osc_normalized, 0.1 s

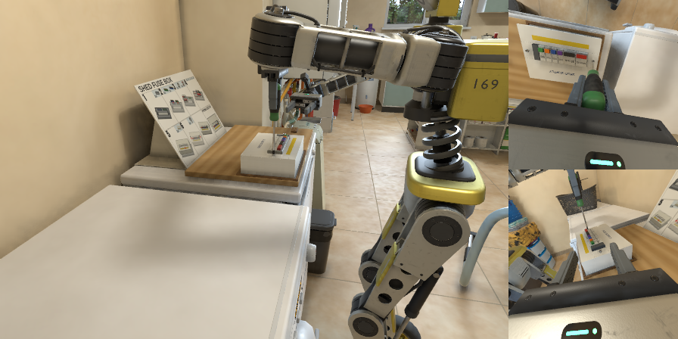R 425 -206 998, 6 99 -14, 100 -6 0, 60. L 407 84 1082, 0 0 -100, -9 100 0, 29. Base. Camera 100 948 1277, 36 -85 -39, -92 -39 -1

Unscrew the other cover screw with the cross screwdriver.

[0.000, 0.000, 0.000, 0.000, 0.000, 0.000, -0.08, 0.001, -0.004, 0.000, -0.001, 0.000, 0.311, 0.65, 0.000, 0.000, 0.000]
